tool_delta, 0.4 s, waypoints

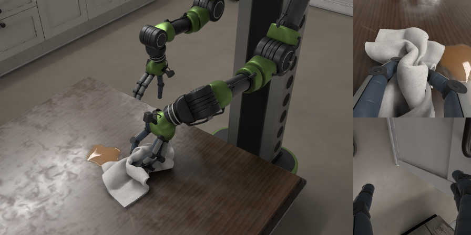R -113 919 1295, -29 89 -36, -55 -46 -70, 126, tips 0 -75 146, 12 74 147, -12 74 147. L -111 779 796, -56 62 -55, -68 5 74, 14, tips 0 15 144, 12 -8 148, -12 -24 144. Camera 1703, 0 62 78, 100 1 0

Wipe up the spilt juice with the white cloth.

R500500500i500500500m500500500 L527583534499500500486t500477489i500526488m500505499
